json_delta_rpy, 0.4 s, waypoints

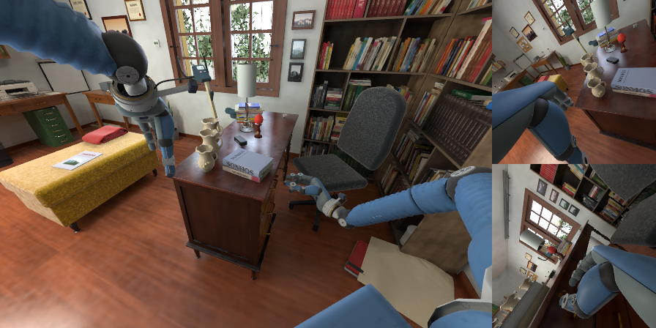R 730 -552 133, 67 74 0, 74 -67 0, 13, tips 41 44 199, 37 103 200, 8 61 170, -18 61 168. L 680 -5 440, 0 0 -100, -100 0 0, 154, tips 26 17 196, 37 -167 198, 7 -168 200, -22 -169 194. Camera 101 -40 731, 78 -33 -53, -38 -92 0

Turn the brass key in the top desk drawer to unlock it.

{"right": {"position": {"x": 50.4, "y": 22.5, "z": -2.9}, "rotation": {"roll": 0.1, "pitch": 0.1, "yaw": 1.3}, "grip": 0.05, "thumb": {"thumb_x": -0.1, "thumb_y": -0.1, "thumb_z": 0.0}, "index": {"index_x": -0.1, "index_y": 0.4, "index_z": 0.1}, "middle": {"middle_x": 1.2, "middle_y": -10.7, "middle_z": -12.7}, "ring": {"ring_x": 2.6, "ring_y": -10.6, "ring_z": -11.7}}, "left": {"position": {"x": 0.6, "y": -0.3, "z": -0.6}, "rotation": {"roll": -0.1, "pitch": 0.0, "yaw": 0.0}}}
